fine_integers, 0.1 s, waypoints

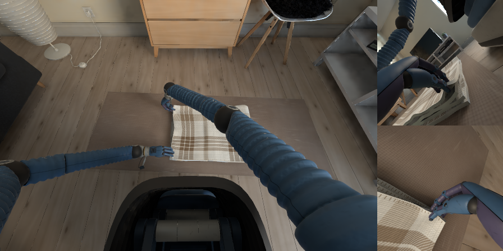R 843 125 61, -6 -37 -93, 16 91 -38, 6, tips 14 25 145, 23 46 142, 6 47 143, -10 42 138. L 474 113 71, 4 -69 -72, -4 72 -69, 4, tips 15 -28 144, 24 -47 143, 6 -48 143, -10 -42 138. Camera 278 2 981, 42 -1 -91, -1 -100 1
84266,12505,6083,-2718,-30407,5997,618,1426,2523,14454,2296,4573,14216,622,4710,14340,-1029,4243,13773,47357,11338,7052,-793,28950,-11672,436,1518,-2823,14448,2419,-4726,14299,638,-4791,14343,-1024,-4174,13767

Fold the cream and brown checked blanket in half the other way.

84227,12774,6074,-2670,-30353,6050,0,1575,3969,14433,2147,4006,13950,537,4184,14017,-1025,4311,13739,47331,11595,6948,-796,28979,-11618,0,1568,-4021,14330,2150,-3885,13897,578,-4314,14088,-1024,-4247,13767
